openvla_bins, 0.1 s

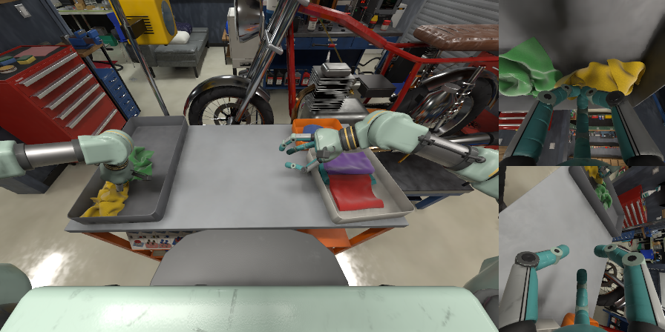R 120 -35 515, -79 20 57, -8 -97 24, 44, tips 0 -31 146, 26 15 146, -26 15 146. L -477 62 613, -49 48 73, 33 88 -35, 0, tips 0 6 145, 8 -6 147, -6 -2 145. Base. Head 0 52. Camera 1485, 0 -61 -79

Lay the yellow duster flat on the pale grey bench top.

128 128 128 128 128 128 80 128 128 128 128 128 128 128 128 128 128 123 123 129 133 133 0 128 128 128 128 128 128 128 128 128 128 128 128 128 128
